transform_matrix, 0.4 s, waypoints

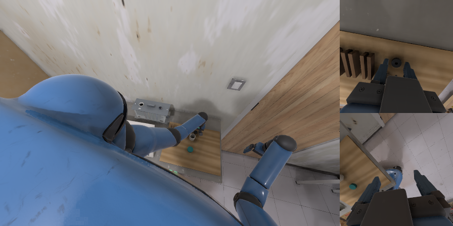R 547 -251 216, 0 0 -100, 0 -100 0, 94. L 570 132 40, -1 0 -100, 41 -91 -1, 44. Base. Head 38 55. Camera 87 44 936, 45 35 -82, 62 -79 0
right matrix: 1.000 0.000 0.000 0.547 0.000 -1.000 0.000 -0.251 0.000 0.000 -1.000 0.216; gripper: 0.094
left matrix: 0.910 0.414 -0.007 0.570 0.414 -0.910 0.003 0.132 -0.005 -0.005 -1.000 0.040; gripper: 0.044
base: 0.000 0.000 0.000
head: 0.663 0.960

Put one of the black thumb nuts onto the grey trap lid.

left matrix: 0.910 0.414 0.001 0.571 0.414 -0.910 -0.001 0.132 0.001 0.002 -1.000 0.025; gripper: 0.041
